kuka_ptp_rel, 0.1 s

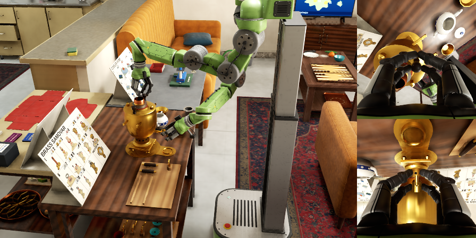R joints -62 2 28 52 102 82 152, 494 141 113, 78 -12 -61, 15 99 0, 13, tips 19 -14 147, 18 14 147, -18 16 147, -18 -15 147. L joints -17 26 65 9 43 -123 104, 633 42 294, -1 0 -100, -72 -70 0, 0, tips 18 9 143, 18 -5 141, -18 -17 146, -18 18 146. Torso joints 823. Base. Camera 162 1730 1111, 14 -86 -49, -99 -15 -2

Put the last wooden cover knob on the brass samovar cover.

R: GRIP(12.8)
L: PTP_REL {A1 0.01, A2 0.10, A3 0.14, A4 -0.15, A5 0.11, A6 -0.18, A7 0.10}
